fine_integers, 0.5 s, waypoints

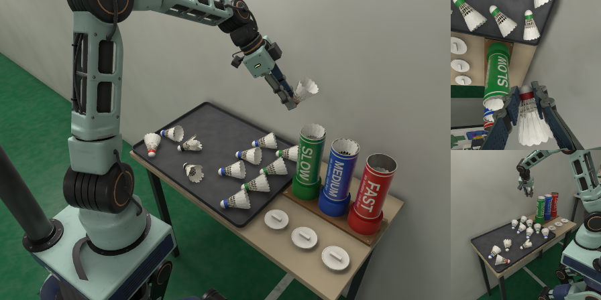R 566 -166 290, 21 -51 -83, 94 34 3, 25. Camera -214 -517 845, 60 46 -66, 56 -82 -6
56599,-16562,28960,15115,21337,-4215,2477

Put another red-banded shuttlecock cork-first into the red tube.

50881,-34271,31187,12825,17695,-7388,2130
